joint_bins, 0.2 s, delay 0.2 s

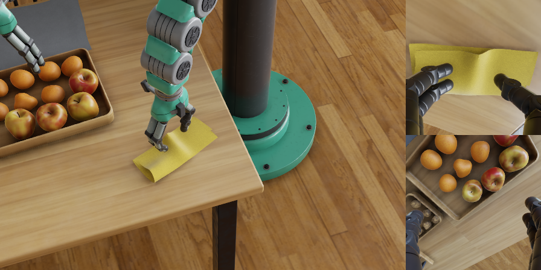R joints 3 17 10 9 -13 31 -105, 706 -433 233, 0 0 -100, 9 100 0, 126, tips 0 -75 146, 12 74 147, -12 74 147. L joints -7 21 -12 11 12 24 -9, 705 -78 44, 1 0 -100, -82 57 -1, 52, tips 0 35 146, 12 -34 147, -12 -34 147. Camera 1632 198 1259, -61 -13 -78, -19 98 -2

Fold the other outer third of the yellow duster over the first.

128 128 128 128 128 128 128 255 128 128 128 128 128 128 128 128 128 128 129 128 128 127 127 128 193 128 131 128 128 126 128 128 126 128
